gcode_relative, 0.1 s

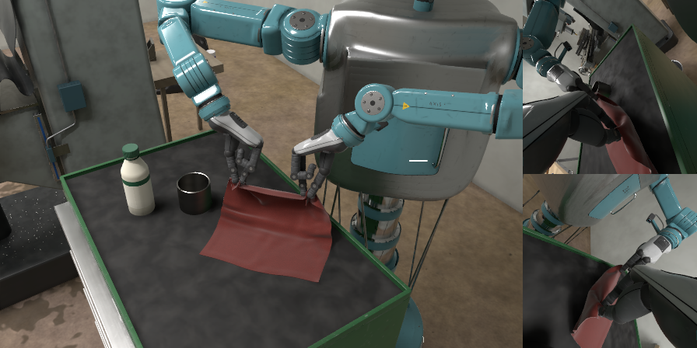R 327 -313 99, 34 -2 -94, 2 100 -2, 0, tips 15 37 125, 17 51 125, 7 45 62. L 337 -173 98, 34 -4 -94, 18 98 3, 0, tips 15 -40 125, 17 -54 126, 7 -44 67. Camera 1059 -100 687, -78 -18 -61, -23 97 0

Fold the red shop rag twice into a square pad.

T1 G91 G1 X-1.7 Y0.1 Z-6.4
T2 G91 G1 X-1.6 Y-0.1 Z-5.8
